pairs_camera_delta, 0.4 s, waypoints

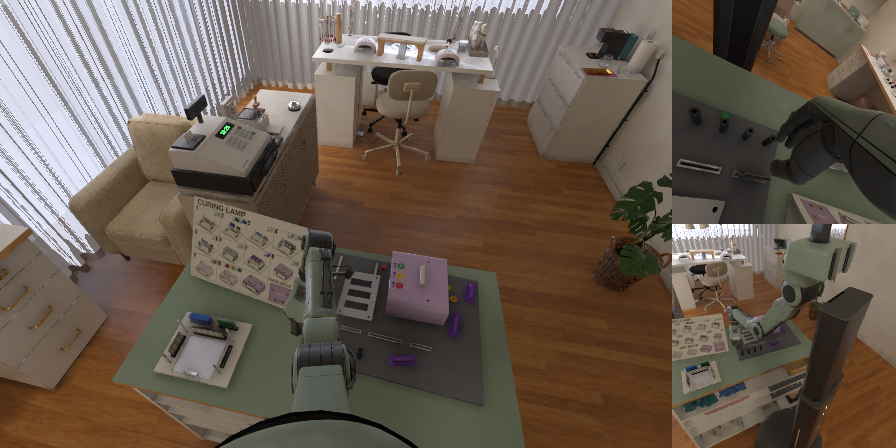R -73 284 962, 8 59 80, -49 73 -48, 32, tips 19 31 149, 30 81 150, 9 82 150, -13 48 80. Base. Camera 990, 0 -70 -72

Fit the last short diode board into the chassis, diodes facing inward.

position x=+38 y=-13 z=+29 rotation rx=+3.7 ry=-10.5 rz=-13.6 thumb thumb_x=+0 thumb_y=+0 thumb_z=+0 index index_x=+0 index_y=-1 index_z=+0 middle middle_x=+0 middle_y=+0 middle_z=+0 ring ring_x=+0 ring_y=+0 ring_z=+0 | base forward=+0 left=+0 turn_left=+0.0
